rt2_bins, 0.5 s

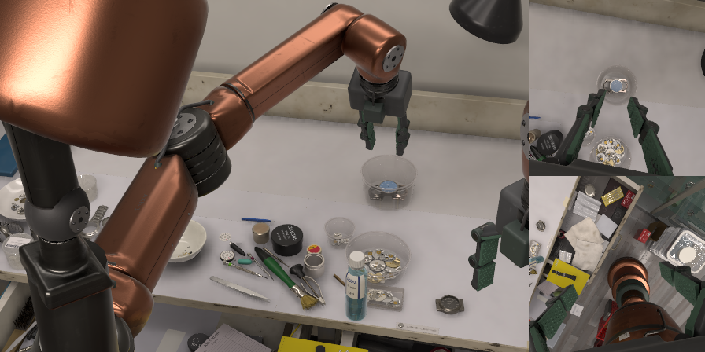R 510 6 359, 0 0 -100, 0 -100 0, 138. L 759 577 162, 28 22 -94, 61 -79 0, 43. Camera -55 -424 1118, 38 68 -63, 85 -52 -5

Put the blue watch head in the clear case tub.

1 128 128 128 128 128 128 0 128 128 128 128 128 128 175
